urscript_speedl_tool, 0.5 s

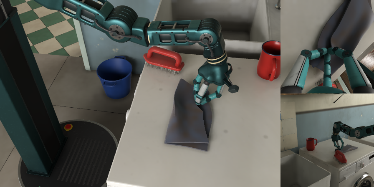R 141 784 748, -35 93 -13, -94 -34 7, 1, tips 0 -9 150, 7 4 150, -8 5 150. Camera 807, -5 70 71, 100 7 0

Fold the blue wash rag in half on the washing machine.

speedl(in_tool([0.010, -0.016, -0.009, 0.12, 0.07, 0.04]), a=5)
rq_move(201)
set_thumb([0.000, -0.033, 0.003])
set_index([0.029, 0.017, 0.005])
set_middle([-0.027, 0.015, 0.005])
